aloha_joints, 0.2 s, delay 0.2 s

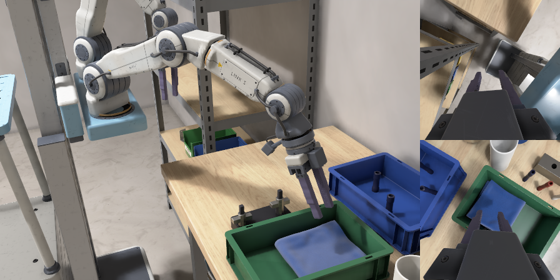R joints 59 60 54 0 43 4, 634 -765 129, 21 -33 -92, -89 -46 -3, 36. L joints -50 13 125 5 42 -12, 484 -77 183, -5 -4 -100, -85 -53 6, 40. Torso joints 808. Camera 178 -1421 699, 27 85 -45, 94 -34 -6
[-0.865, 0.235, 2.173, 0.091, 0.737, -0.213, 0.50, 1.023, 1.052, 0.940, 0.005, 0.744, 0.068, 0.45, 0.808]

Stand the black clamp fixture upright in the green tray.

[-0.865, 0.235, 2.174, 0.091, 0.737, -0.213, 0.50, 1.068, 0.928, 1.103, 0.148, 0.820, -0.410, 0.45, 0.808]
